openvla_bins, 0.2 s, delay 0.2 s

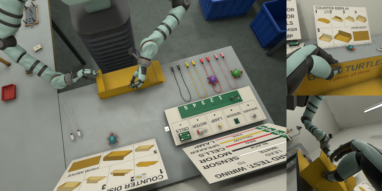R -260 -103 895, 90 17 40, 43 -42 -80, 37, tips 12 14 104, 18 63 105, 3 64 105. L -58 -52 838, -61 56 56, -34 -82 46, 0, tips 15 -35 103, 18 -42 106, 4 -43 105. Base. Camera 853, -6 -33 -94

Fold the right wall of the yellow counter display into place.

128 128 128 128 126 129 104 125 99 140 129 148 135 128 139 132 128 128 128 128 128 128 0 128 128 128 128 128 128 128 128 128 128 128 128
